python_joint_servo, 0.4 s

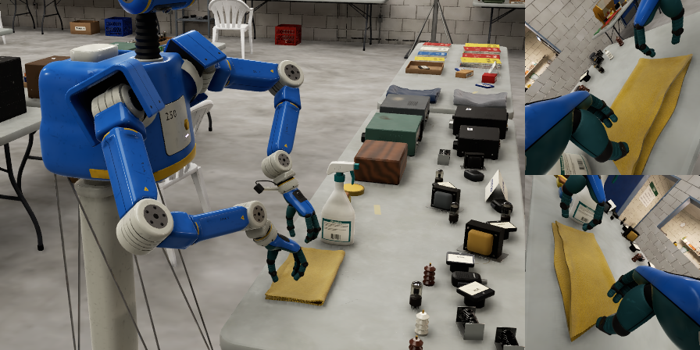R joints 30 45 -66 112 22 -49 40, 452 -55 808, 1 2 -100, 78 62 2, 40, tips 15 19 125, 21 74 125, 4 74 126. L joints 60 65 -107 122 6 -47 94, 431 177 821, -2 2 -100, -94 34 3, 40, tips 15 -19 124, 21 -74 125, 4 -74 125. Torso joints 688. Base. Camera 909 -1641 1670, -29 90 -33, 95 31 0
right.servo_j([0.526, 0.790, -1.146, 1.947, 0.387, -0.859, 0.697])
right.gripper.move(0.040)
right.move_thumb(0.015, 0.019, 0.125)
right.move_index(0.021, 0.074, 0.125)
right.move_middle(0.004, 0.074, 0.126)
left.servo_j([1.054, 1.130, -1.862, 2.136, 0.109, -0.826, 1.637])
left.gripper.move(0.040)
left.move_thumb(0.015, -0.019, 0.124)
left.move_index(0.021, -0.074, 0.125)
left.move_middle(0.004, -0.074, 0.125)
torso.move(0.688)
base.move(0.000, 0.000, 0.000)

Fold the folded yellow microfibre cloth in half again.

right.servo_j([0.743, 0.881, -1.263, 1.859, 0.787, -0.614, 0.350])
right.move_index(0.021, 0.074, 0.126)
left.servo_j([1.217, 0.969, -1.929, 2.106, 0.252, -0.730, 1.433])
left.move_middle(0.004, -0.073, 0.125)
